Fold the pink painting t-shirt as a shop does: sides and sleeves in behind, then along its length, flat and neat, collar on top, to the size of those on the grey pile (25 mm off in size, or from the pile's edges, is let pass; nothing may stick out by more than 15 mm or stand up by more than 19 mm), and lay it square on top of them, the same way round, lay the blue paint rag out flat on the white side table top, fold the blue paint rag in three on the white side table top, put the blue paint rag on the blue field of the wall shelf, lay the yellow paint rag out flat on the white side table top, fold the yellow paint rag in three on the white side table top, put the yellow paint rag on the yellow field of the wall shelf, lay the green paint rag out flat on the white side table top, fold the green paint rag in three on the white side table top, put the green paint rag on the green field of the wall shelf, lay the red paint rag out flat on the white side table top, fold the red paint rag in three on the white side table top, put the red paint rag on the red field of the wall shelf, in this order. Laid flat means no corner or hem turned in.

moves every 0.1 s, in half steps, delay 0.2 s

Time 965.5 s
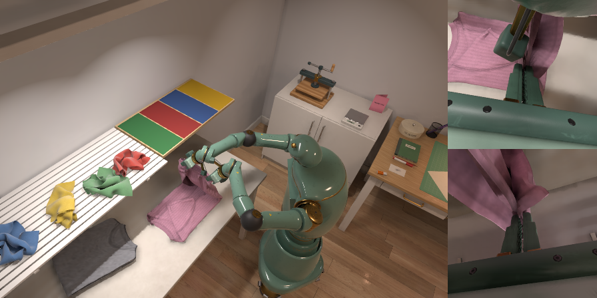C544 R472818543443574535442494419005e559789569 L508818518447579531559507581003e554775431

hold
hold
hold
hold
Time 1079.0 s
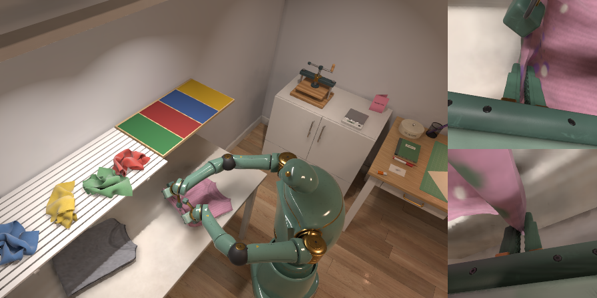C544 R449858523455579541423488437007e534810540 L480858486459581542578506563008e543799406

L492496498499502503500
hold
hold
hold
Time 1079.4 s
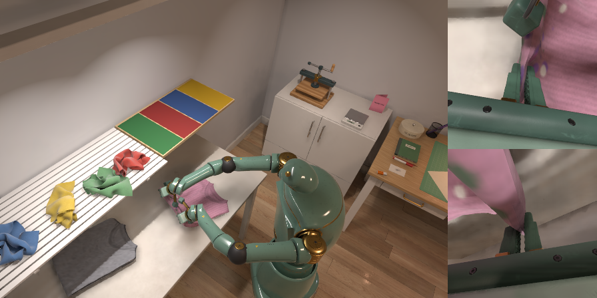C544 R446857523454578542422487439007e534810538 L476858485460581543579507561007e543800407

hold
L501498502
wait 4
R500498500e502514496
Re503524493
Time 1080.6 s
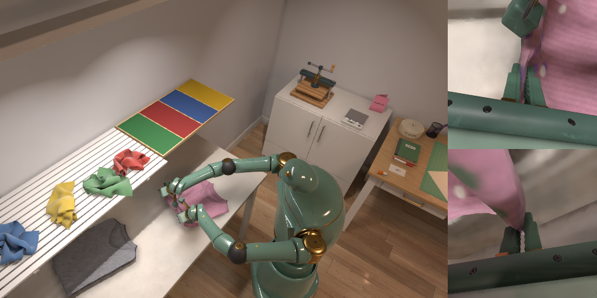C544 R446857523454579542422487439007e535815536 L476857486459581543579508561007e543800407

hold
hold
hold
hold
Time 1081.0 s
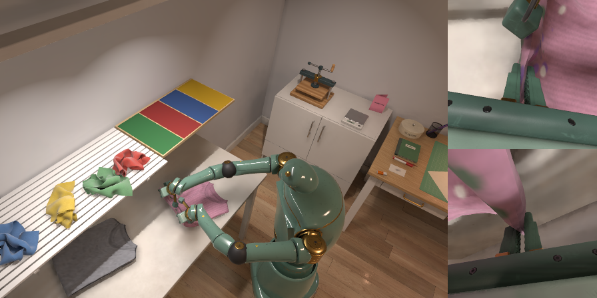C544 R446857523454578542422487439007e535817536 L476857486459581543579508561007e543800407

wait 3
B501501500
B502501500
B503502500
B504503500
B505503500
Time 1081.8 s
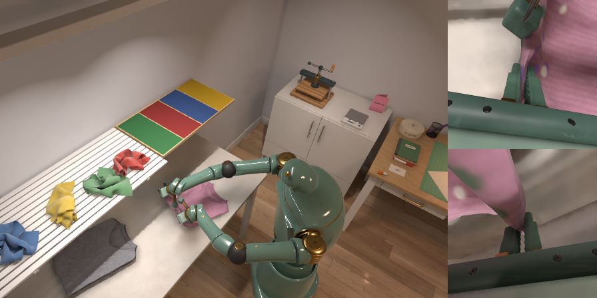C544 R446857523454578542422487439007e535817535 L475857485459581543579508561007e543800407

B505503500
B506504500
B507505500
L502498499 B508505500
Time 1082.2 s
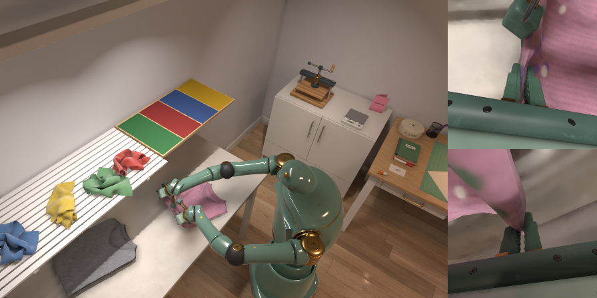C544 R443857521454578542422486439007e532817533 L473857484459581543579508561007e540800405

B509505500
B509506500
B509506500
B510507500
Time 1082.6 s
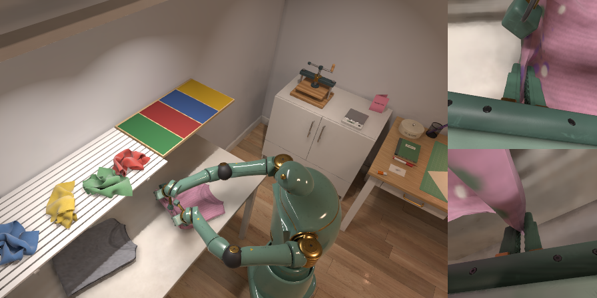C544 R440857519454578542422487439007e529817532 L470857481459581543579508561007e537800403

B512508500
B512508500
B512508501
B513508500
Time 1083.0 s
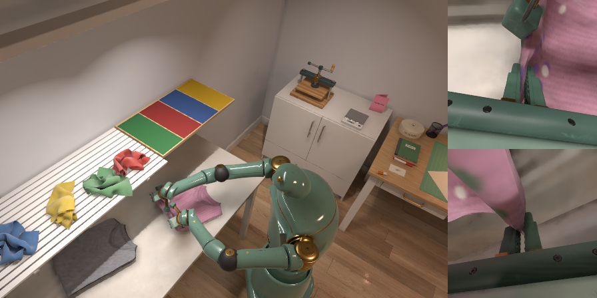C544 R435857515454578542422487439007e524817527 L465858477459581543579507561007e532800399

B514509500
B514509500
B515509500
B515510500
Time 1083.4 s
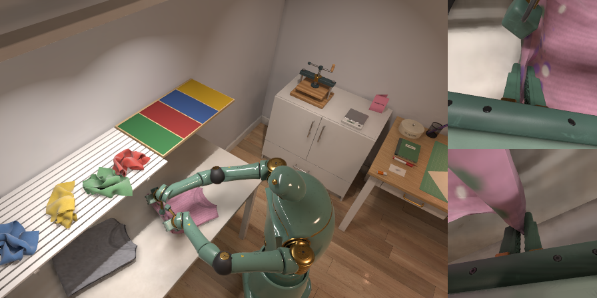C544 R430857511454578542422487439007e520817524 L460857473459581543579508561007e528800395

B516511500
B517511500
B517511500
B516511501
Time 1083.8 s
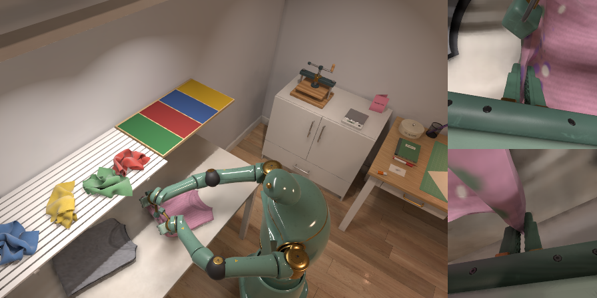C544 R423857505454578542422487439007e512817518 L453857468459581543579508561007e520800389

B517511501
B518511500
B519512500
B518512500
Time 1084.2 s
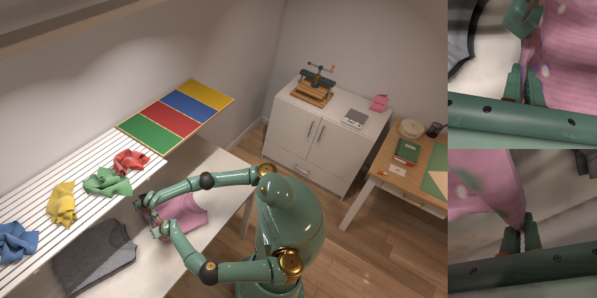C544 R417857500454578542422486439007e506817513 L447857463459581543579508561007e515800385

B518512500
B519512500
B519512500
B519512500
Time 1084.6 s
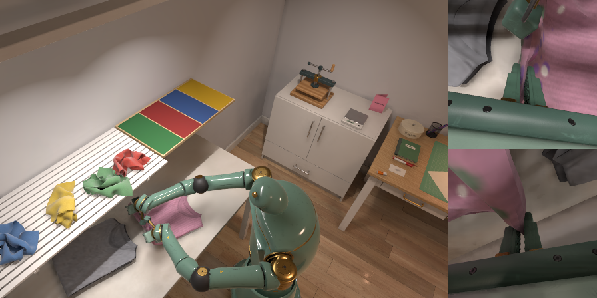C544 R408857494454578542422486439007e497817506 L438857456459581543579508561007e505800378

B519513500
B519513500
B520513500
B520513500
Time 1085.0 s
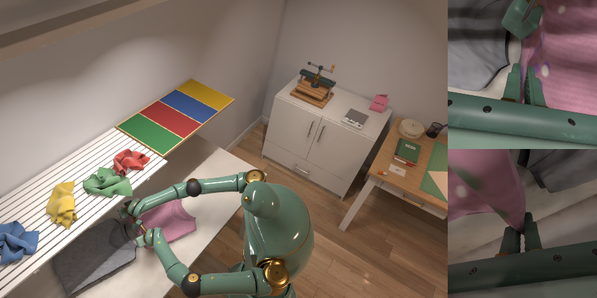C544 R401857488454578542422487439007e491817502 L431857451459581543579508561007e499800373

B519512500
B519512500
B519513500
B519513501
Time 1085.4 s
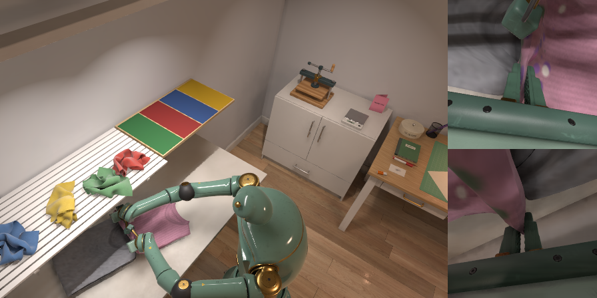C544 R393857482454578542422487439007e483817495 L423857444459581543579508561007e491800367

B519512501
B519512500
B519512500
B519512500
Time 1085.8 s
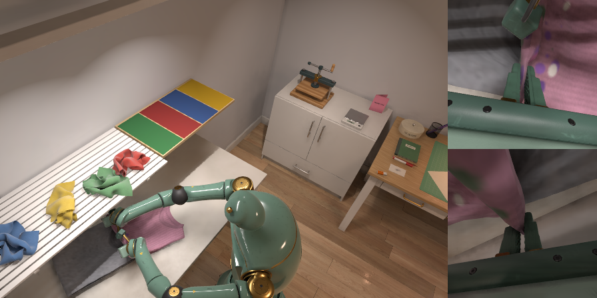C544 R385857475454578542422487439007e474817489 L415857438459581543579507561007e483800361

B518512500
B517511500
B517511500
B517511500
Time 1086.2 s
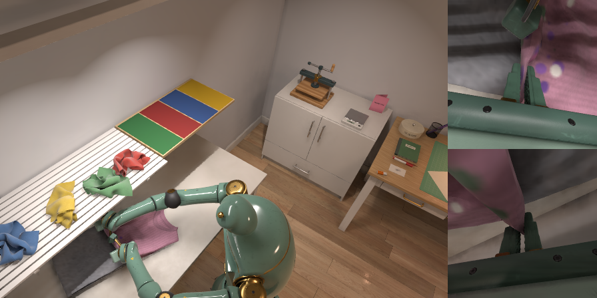C544 R377857470454578542422487439007e467817483 L407857432459581543579507561008e475800355

B517511500
B516511500
B515510500
B515510500
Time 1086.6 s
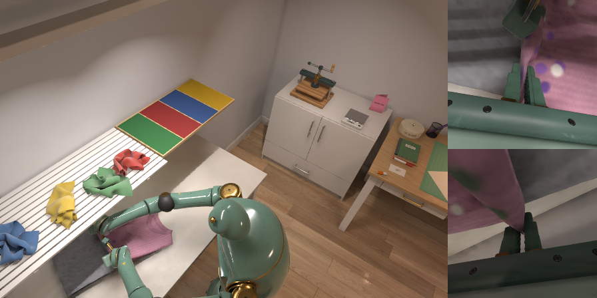C544 R370857464454578542422487439007e460817478 L400857427459581543579507561008e468800349

B515509500
B514509500
R501498502 B514509501
B513508500
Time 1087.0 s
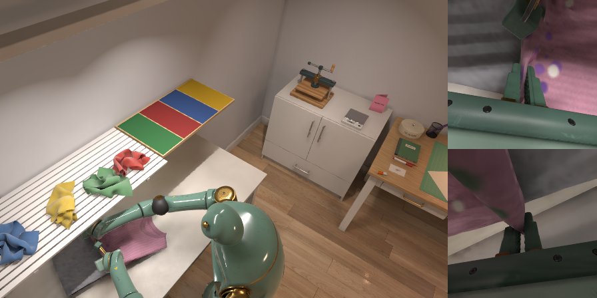C544 R363857459454578542422487439007e452817472 L393857422459581543579507561008e460800343

B512508500
B511508500
B511507500
B511507500
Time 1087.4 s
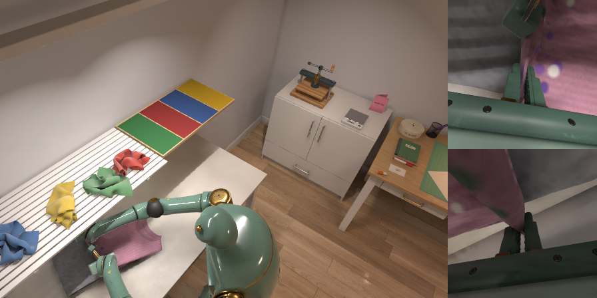C544 R359857456454578542422487439007e448817469 L389857418459581543579507561008e457800340

B510506500
B508505500
B508505500
B507505500
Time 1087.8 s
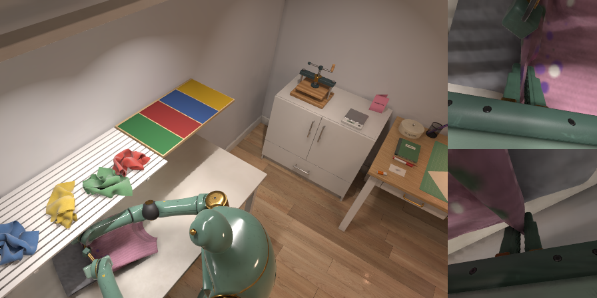C544 R354857452454578542422487439007e444817465 L384858415459581543579507561008e452800337

B507505500
B506504500
B505503500
B504502500
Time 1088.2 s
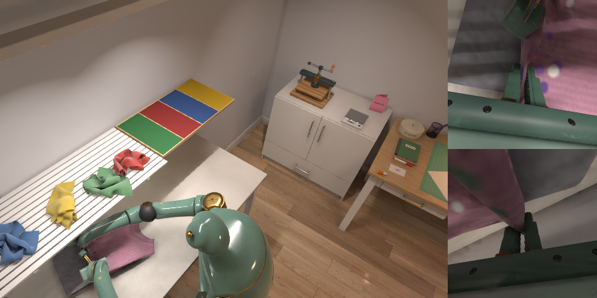C544 R351857450454578542422487439007e441817463 L381857412459581543579507561008e449800334

B503502500
B503502500
hold
B501501500
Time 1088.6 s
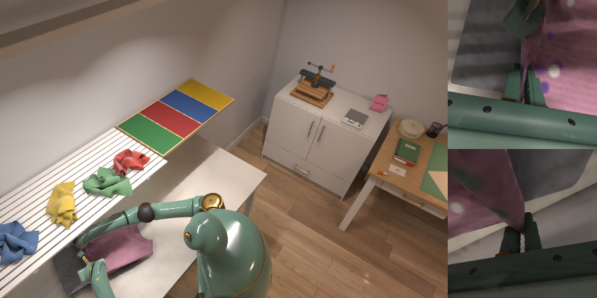C544 R350857449454578542422487439007e439817461 L380857411459581543579508561008e447800333

hold
hold
hold
hold
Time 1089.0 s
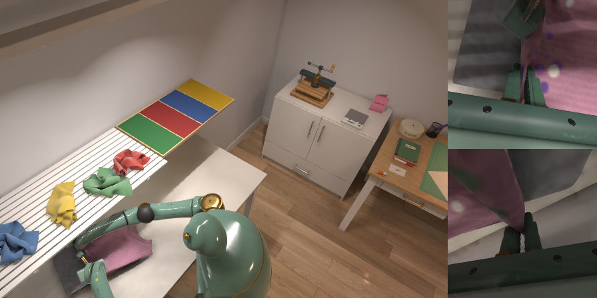C544 R349857448454578542422487439007e438817461 L379857411459581543579507561008e447800333

R495498496500498500500 L498498497500498500500
R489500493 L494500494
R486500492498496501500 L491500494498496501500
R486500492 L494500494
R491498496 L496498498500498500500
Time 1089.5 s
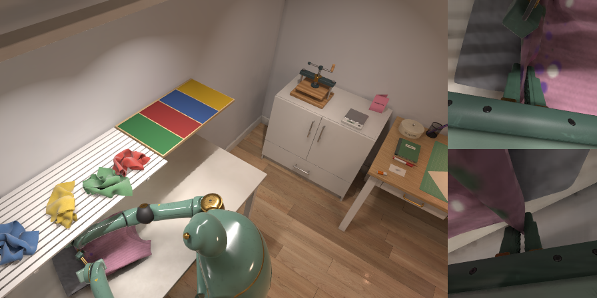C544 R348857448454578541423487438007e438816459 L379857410459581543578507562008e447800333

hold
hold
R501498502
hold
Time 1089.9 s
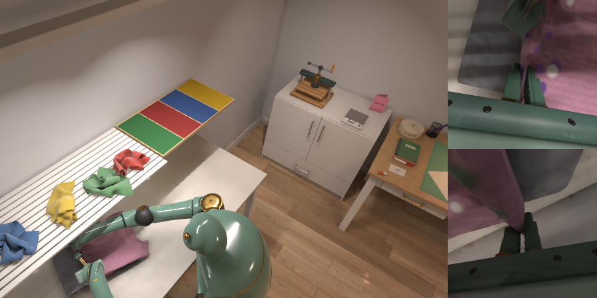C544 R346858447453579540424486437007e438814455 L377858409458581542577507563008e447800333

hold
hold
R501498502
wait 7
B502501500
B506504500
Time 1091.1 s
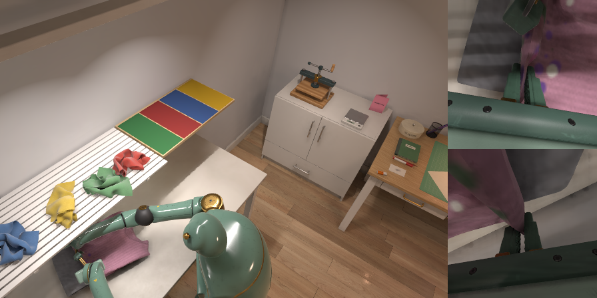C544 R346857447453579540424486437007e438814456 L378858410458581542577507563008e447800333

B509506500
B511507500
B513509500
B515510500
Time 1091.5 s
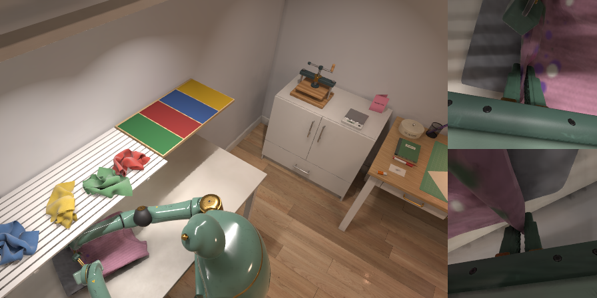C544 R344857445453579540424486437007e436814454 L375858408458581542577507563008e445800332

B515509500
B513508500
L503498501 B509506500
B506504500
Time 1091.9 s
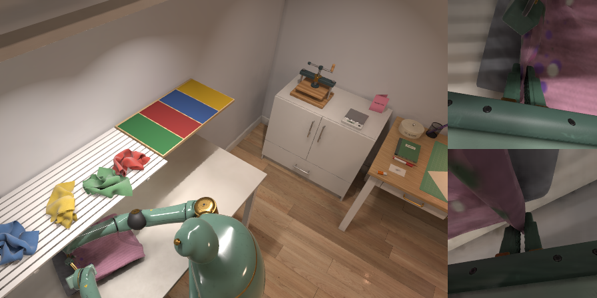C544 R338857441453579540424486437007e430814450 L369858403458581542577507563008e439800327

B503502500
hold
hold
hold
